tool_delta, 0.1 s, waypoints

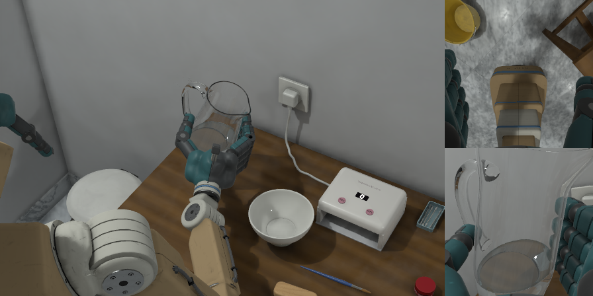R -62 1209 1303, 12 -12 99, 97 21 -9, 104, tips 0 -70 180, 43 60 183, 14 60 183, -14 60 183, -43 60 183. L -544 1160 1180, 0 100 -1, 98 0 22, 156, tips 0 97 180, 43 -93 183, 14 -93 183, -14 -93 183, -43 -93 183. Camera 1388, -3 70 71, 100 4 0

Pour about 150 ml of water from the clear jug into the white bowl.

R513505482498506515486t500525500i500488500m500488500r500488500l500488500 L500500500500502500500
